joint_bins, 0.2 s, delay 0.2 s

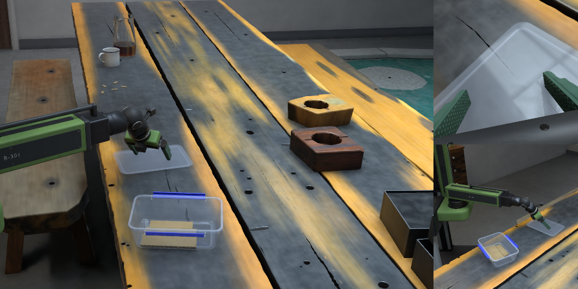R joints 21 47 25 -58 -42, 738 -163 25, 62 15 -77, 24 -97 0, 110. Torso joints 471. Camera -810 -1292 969, 79 44 -43, 51 -86 4

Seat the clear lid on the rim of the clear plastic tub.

124 128 135 119 111 255 128
